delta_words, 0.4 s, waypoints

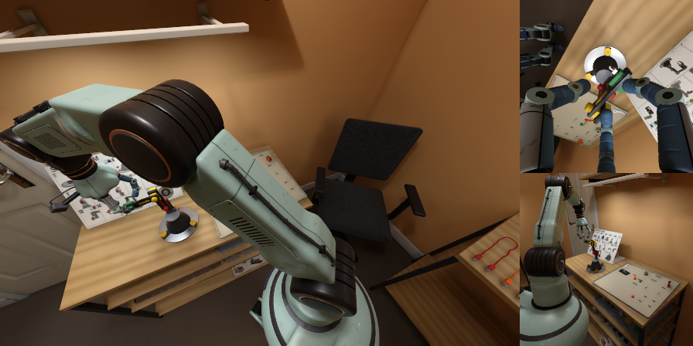R -417 459 292, 5 100 5, -54 -1 84, 47, tips 0 -31 146, 28 16 147, -27 16 146. Base. Head -48 48. Camera 1553, 0 74 67, 100 0 0

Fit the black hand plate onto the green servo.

R right 55 up 8 near 5 tipnear 1 ccw 15 close 22t500510500i491495500m508495500 B500500500
